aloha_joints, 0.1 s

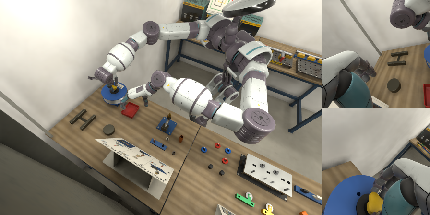R joints 111 12 -114 49 90 -107 152, 861 -182 134, 0 0 -100, -46 -89 0, 37, tips 15 30 153, 35 87 154, 8 88 154. L joints 116 52 -95 112 56 -62 60, 761 155 285, 13 -2 -99, -98 17 -13, 111, tips 21 8 153, 30 -124 155, 5 -124 155. Torso joints 506. Base. Camera 848 703 1000, -26 -54 -80, -93 35 6
[2.025, 0.901, -1.661, 1.952, 0.983, -1.086, 1.049, 0.93, 0.021, 0.008, 0.153, 0.030, -0.124, 0.155, 0.005, -0.124, 0.155, 1.945, 0.213, -1.985, 0.862, 1.566, -1.863, 2.646, 0.31, 0.015, 0.030, 0.153, 0.035, 0.087, 0.154, 0.008, 0.088, 0.154, 0.506, 0.000, 0.000, 0.000]

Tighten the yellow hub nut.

[2.025, 0.901, -1.661, 1.953, 0.983, -1.086, 1.049, 0.94, 0.020, 0.008, 0.153, 0.029, -0.125, 0.155, 0.005, -0.124, 0.155, 1.944, 0.212, -1.982, 0.855, 1.572, -1.869, 2.653, 0.19, 0.030, 0.062, 0.143, 0.032, 0.072, 0.150, 0.008, 0.073, 0.149, 0.506, 0.000, 0.000, 0.000]
